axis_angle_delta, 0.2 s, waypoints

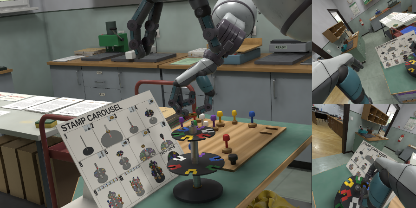R 619 226 236, -6 24 -97, 97 25 0, 9, tips 24 36 134, 26 75 136, 9 55 84. L 511 605 489, 0 0 -100, -100 0 0, 119, tips 21 14 152, 30 -130 154, 6 -130 154. Base. Camera 241 1377 590, 38 -89 -25, -93 -37 -10

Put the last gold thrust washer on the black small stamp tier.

right position: -0.2 1.4 -0.8; rotation: -0.26 -0.80 -0.54 0.1; gripper: 0.0; thumb: 0.0 0.3 -0.1; index: 0.0 -0.3 -0.1; middle: 0.0 0.0 0.0
left position: 0.0 0.0 0.0
base: 0.0 0.0 0.0
